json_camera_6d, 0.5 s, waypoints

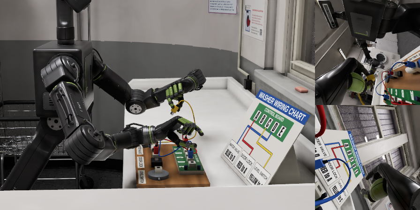R 129 112 1659, 85 44 -28, 50 -85 18, 17, tips 15 24 125, 16 69 126, 6 44 74, -10 40 66, -22 39 60. L 69 7 1927, -1 79 -62, 78 40 49, 3, tips 17 -34 125, 16 -60 125, 7 -45 63, -10 -43 56, -22 -42 51. Base. Camera 1478, 0 -98 -22
{"right": {"position": [0.129, 0.112, 1.659], "rotation": [0.159, 0.295, 0.942, 0.496, -0.849, 0.182], "gripper": 0.017, "thumb": [0.015, 0.024, 0.125], "index": [0.016, 0.069, 0.126], "middle": [0.006, 0.044, 0.074], "ring": [-0.010, 0.040, 0.066], "little": [-0.022, 0.039, 0.060]}, "left": {"position": [0.069, 0.007, 1.927], "rotation": [-0.628, 0.474, 0.617, 0.778, 0.396, 0.487], "gripper": 0.003, "thumb": [0.017, -0.034, 0.125], "index": [0.016, -0.060, 0.125], "middle": [0.007, -0.045, 0.063], "ring": [-0.010, -0.043, 0.056], "little": [-0.022, -0.042, 0.051]}, "base": [0.000, 0.000, 0.000]}

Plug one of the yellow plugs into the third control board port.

{"right": {"position": [0.129, 0.112, 1.659], "rotation": [0.159, 0.294, 0.942, 0.496, -0.849, 0.182], "gripper": 0.017, "thumb": [0.015, 0.024, 0.125], "index": [0.015, 0.070, 0.125], "middle": [0.006, 0.044, 0.074], "ring": [-0.010, 0.040, 0.066], "little": [-0.021, 0.039, 0.060]}, "left": {"position": [0.101, 0.049, 1.855], "rotation": [-0.404, 0.583, 0.705, 0.915, 0.255, 0.313], "gripper": 0.000, "thumb": [0.017, -0.047, 0.121], "index": [0.018, -0.049, 0.121], "middle": [0.007, -0.045, 0.063], "ring": [-0.010, -0.042, 0.056], "little": [-0.021, -0.042, 0.051]}, "base": [0.000, 0.000, 0.000]}
